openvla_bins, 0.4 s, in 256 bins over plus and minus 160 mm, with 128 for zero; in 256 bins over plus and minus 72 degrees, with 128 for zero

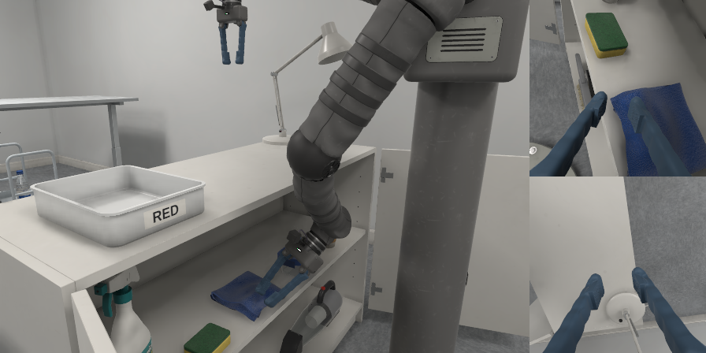R -107 -392 1216, 0 97 26, -81 -15 56, 40. L 5 300 918, -68 73 -6, -49 -39 78, 31. Camera 1035, 0 -97 -26

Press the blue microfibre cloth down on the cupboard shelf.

128 128 128 128 128 128 83 118 118 150 168 127 132 30
